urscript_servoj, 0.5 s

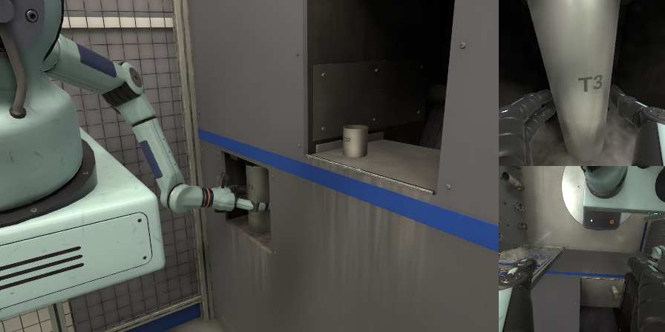R joints -25 -10 -3 107 -55 111 -103, 360 -250 755, 0 0 -100, 0 100 0, 152, tips 0 -92 177, 15 90 178, -15 90 178. L joints 49 86 7 82 -30 -73 94, 705 417 103, 97 -8 -24, -8 -100 1, 100, tips 0 62 177, 15 -61 178, -15 -61 178. Torso joints 530. Camera 92 -584 559, 48 83 -28, 86 -51 -5
servoj([-0.4356, -0.1777, -0.0481, 1.8653, -0.9612, 1.9389, -1.7950]) # right
rq_move(0) # right
set_thumb([0.000, -0.092, 0.177]) # right
set_index([0.015, 0.090, 0.178]) # right
set_middle([-0.015, 0.090, 0.178]) # right
servoj([0.8523, 1.5021, 0.1308, 1.4317, -0.5218, -1.2682, 1.6444]) # left
rq_move(87) # left
set_thumb([0.000, 0.062, 0.177]) # left
set_index([0.015, -0.061, 0.178]) # left
set_middle([-0.015, -0.061, 0.178]) # left
set_torso([0.530])

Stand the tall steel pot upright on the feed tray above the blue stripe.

rq_move(146) # left
set_thumb([0.000, 0.050, 0.177]) # left
set_index([0.015, -0.049, 0.178]) # left
set_middle([-0.015, -0.050, 0.178]) # left
